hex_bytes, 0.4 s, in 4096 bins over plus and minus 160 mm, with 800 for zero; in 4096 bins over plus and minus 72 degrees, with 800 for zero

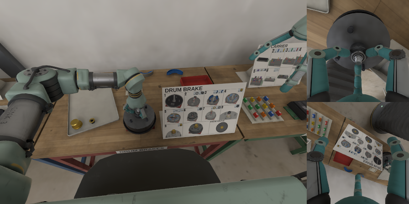R 373 225 296, 0 100 0, -100 0 -9, 142, tips 0 -82 147, 71 41 147, -71 41 147. L -81 562 366, 0 100 -1, 43 1 90, 41, tips 0 29 133, 24 -14 132, -25 -14 132. Base. Head -5 52. Camera 682, 0 79 61, 100 0 0

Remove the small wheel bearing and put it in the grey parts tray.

800800800800800800000800800800800800800800800800806807814800800800B67800800800800800800800800800800800800800800
